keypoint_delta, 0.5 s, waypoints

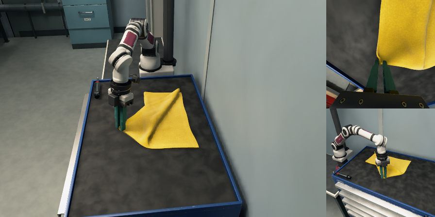R -152 609 700, -9 99 -12, 78 -1 -63, 11. Camera 1585, 0 61 80, 100 0 0

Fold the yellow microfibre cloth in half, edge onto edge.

R504503495509499495492499508
